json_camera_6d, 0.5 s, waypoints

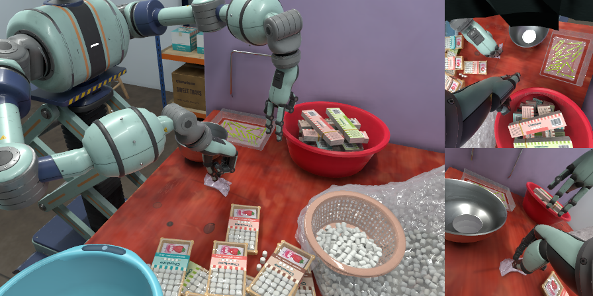R -10 71 868, -2 84 54, 88 -24 41, 0, tips 15 38 124, 21 50 123, 5 35 74, -10 32 70. L 194 -108 869, 67 38 64, 56 -82 -10, 0, tips 55 -103 75, 27 -144 97, 5 -41 64, -18 -145 97. Camera 575, 0 -83 -55
{"right": {"position": [-0.010, 0.071, 0.868], "rotation": [-0.481, -0.478, 0.735, 0.877, -0.244, 0.415], "gripper": 0.000, "thumb": [0.015, 0.038, 0.124], "index": [0.021, 0.050, 0.123], "middle": [0.005, 0.035, 0.074], "ring": [-0.010, 0.032, 0.070]}, "left": {"position": [0.194, -0.108, 0.869], "rotation": [-0.486, -0.426, 0.763, 0.559, -0.823, -0.102], "gripper": 0.000, "thumb": [0.055, -0.103, 0.075], "index": [0.027, -0.144, 0.097], "middle": [0.005, -0.041, 0.064], "ring": [-0.018, -0.145, 0.097]}}

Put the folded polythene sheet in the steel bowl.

{"right": {"position": [-0.028, -0.036, 0.859], "rotation": [-0.484, -0.482, 0.730, 0.874, -0.303, 0.379], "gripper": 0.001, "thumb": [0.016, 0.041, 0.123], "index": [0.021, 0.047, 0.121], "middle": [0.005, 0.035, 0.074], "ring": [-0.010, 0.032, 0.069]}, "left": {"position": [0.194, -0.108, 0.869], "rotation": [-0.486, -0.426, 0.763, 0.559, -0.823, -0.102], "gripper": 0.000, "thumb": [0.055, -0.103, 0.075], "index": [0.027, -0.143, 0.097], "middle": [0.005, -0.041, 0.064], "ring": [-0.018, -0.144, 0.097]}}
